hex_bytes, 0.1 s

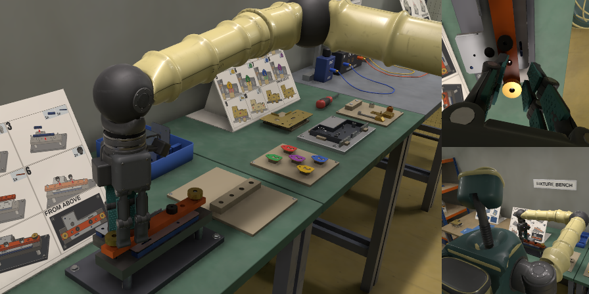R -129 471 682, 0 100 -1, 50 -1 -86, 32. Camera 594, 2 42 91, 100 -5 0

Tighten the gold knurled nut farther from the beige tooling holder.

76E7F68027F97EC7D1B86
